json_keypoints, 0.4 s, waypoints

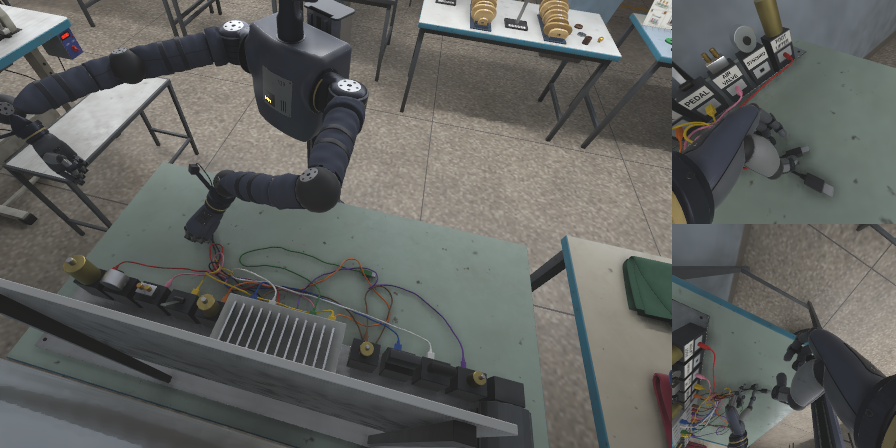R 656 -242 154, -24 91 -34, 9 -33 -94, 10, tips 18 29 107, 18 65 108, 6 43 74, -10 41 66, -22 40 59. L 519 49 29, -1 -33 -94, -99 -13 5, 21, tips 15 -22 124, 15 -72 125, 6 -43 74, -10 -40 66, -21 -39 60. Base. Camera 684 677 862, -46 -34 -82, -65 76 5
{"right": {"points": [684.6, -351.2, 194.8, 655.0, -236.9, 168.3, 657.6, -246.9, 139.7], "thumb": [17.7, 28.6, 106.6], "index": [17.9, 65.0, 107.9], "middle": [6.0, 43.2, 74.2], "ring": [-10.1, 40.5, 65.8], "little": [-21.7, 39.6, 59.4]}, "left": {"points": [520.2, 89.0, 142.0, 499.4, 46.7, 29.8, 539.6, 51.8, 27.7], "thumb": [14.9, -22.1, 124.1], "index": [14.8, -72.0, 125.1], "middle": [6.1, -43.3, 74.0], "ring": [-10.2, -40.4, 66.1], "little": [-21.1, -38.8, 59.7]}, "base": [0.0, 0.0, 0.000]}

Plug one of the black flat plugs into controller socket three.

{"right": {"points": [684.6, -351.3, 194.5, 654.9, -237.0, 168.1, 657.6, -247.0, 139.4], "thumb": [17.4, 28.3, 106.1], "index": [17.9, 65.6, 107.9], "middle": [5.9, 43.5, 73.9], "ring": [-10.0, 40.5, 65.9], "little": [-21.6, 39.6, 59.5]}, "left": {"points": [522.3, 87.1, 140.1, 486.2, 44.3, 32.0, 525.5, 47.3, 25.2], "thumb": [14.7, -21.9, 124.1], "index": [14.6, -71.7, 125.0], "middle": [5.7, -43.6, 73.6], "little": [-21.2, -39.3, 59.3]}}
